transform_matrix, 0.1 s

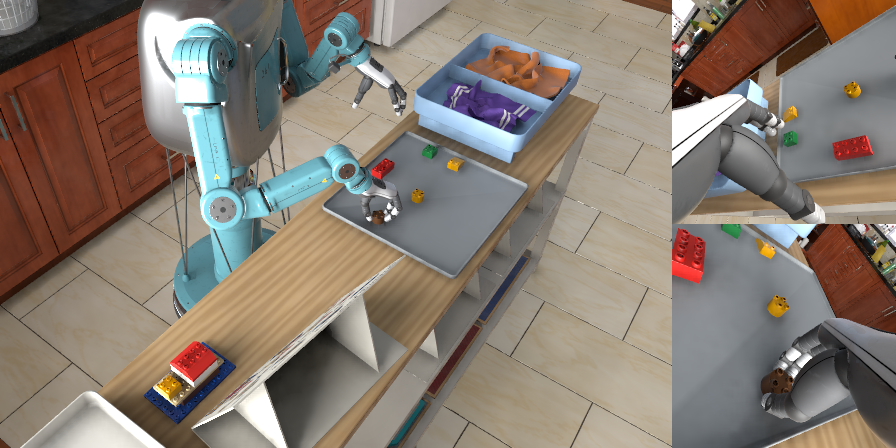R 457 -181 802, 0 0 -100, 91 41 0, 26, tips 15 25 124, 21 67 125, 4 66 125. L 404 65 950, 0 0 -100, -100 0 0, 96, tips 15 12 123, 21 -106 124, 4 -106 125. Base. Camera 554 -1336 1915, -12 70 -71, 98 20 3
right matrix: -0.412 0.911 0.005 0.457 0.911 0.412 0.000 -0.181 -0.002 0.004 -1.000 0.802; gripper: 0.026; thumb: 0.015 0.025 0.124; index: 0.021 0.067 0.125; middle: 0.004 0.066 0.125
left matrix: 0.000 -1.000 0.000 0.404 -1.000 0.000 0.000 0.065 0.000 0.000 -1.000 0.950; gripper: 0.096; thumb: 0.015 0.012 0.123; index: 0.021 -0.106 0.124; middle: 0.004 -0.106 0.125
base: 0.000 0.000 0.000

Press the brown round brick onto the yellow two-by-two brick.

right matrix: -0.412 0.911 0.006 0.457 0.911 0.412 0.000 -0.183 -0.002 0.005 -1.000 0.818; gripper: 0.011; thumb: 0.016 0.032 0.123; index: 0.021 0.061 0.124; middle: 0.004 0.065 0.124
